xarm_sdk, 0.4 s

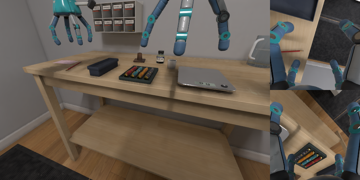R 417 30 154, 0 0 -100, 0 100 0, 126, tips 0 -73 123, 72 0 123, 0 72 123, -72 0 123. L 514 396 143, 3 0 -100, -50 -87 -1, 100, tips 0 59 124, 54 0 123, 0 -54 123, -54 0 123. Head 20 28. Camera 163 31 176, 83 30 -47, 34 -94 0
right.set_servo_cartesian([417.3, 29.5, 153.6, -180.0, -0.1, -180.0])
right.set_gripper_position(850)
right.move_thumb(0.0, -72.5, 123.2)
right.move_index(72.4, 0.0, 123.3)
right.move_middle(0.0, 72.4, 123.3)
right.move_ring(-72.4, 0.0, 123.3)
left.set_servo_cartesian([514.2, 395.9, 142.8, -179.3, -1.7, -29.9])
left.set_gripper_position(672)
left.move_thumb(0.0, 59.2, 123.6)
left.move_index(53.9, 0.0, 123.4)
left.move_middle(0.0, -53.9, 123.4)
left.move_ring(-53.9, 0.0, 123.4)
head.move(20.0, 28.0)

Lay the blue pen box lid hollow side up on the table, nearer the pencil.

right.set_servo_cartesian([417.5, 29.6, 154.3, -180.0, 0.0, -180.0])
left.set_servo_cartesian([579.1, 359.7, 103.4, -178.2, -2.7, -43.1])
left.set_gripper_position(647)
left.move_thumb(0.0, 54.9, 123.6)
left.move_index(55.0, 0.0, 123.4)
left.move_middle(0.0, -55.0, 123.4)
left.move_ring(-55.0, 0.0, 123.4)
head.move(19.8, 28.0)
